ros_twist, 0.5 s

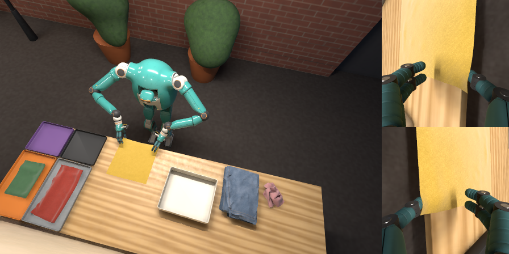R 466 -142 828, 63 35 -70, 74 0 67, 66, tips 0 -42 146, 12 41 147, -12 41 146. L 468 145 827, 63 -34 -70, -74 0 -67, 66, tips 0 43 146, 12 -41 147, -12 -40 147. Base. Camera 1102 514 2483, -48 -6 -87, -23 97 5

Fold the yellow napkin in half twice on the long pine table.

right_twist: {linear: {x: -0.018, y: 0.000, z: -0.005}, angular: {x: 0.00, y: 0.00, z: 0.00}}
right_gripper: {position: 0.034}
right_thumb: {thumb_x: 0.000, thumb_y: 0.031, thumb_z: -0.001}
right_index: {index_x: 0.000, index_y: -0.029, index_z: 0.000}
right_middle: {middle_x: 0.000, middle_y: -0.028, middle_z: 0.000}
left_twist: {linear: {x: -0.022, y: -0.003, z: -0.005}, angular: {x: 0.00, y: 0.00, z: 0.00}}
left_gripper: {position: 0.033}
left_thumb: {thumb_x: 0.000, thumb_y: -0.031, thumb_z: 0.000}
left_index: {index_x: 0.000, index_y: 0.032, index_z: 0.000}
left_middle: {middle_x: 0.000, middle_y: 0.032, middle_z: 0.000}
cmd_vel: {linear: {x: 0.000, y: 0.000}, angular: {z: 0.000}}
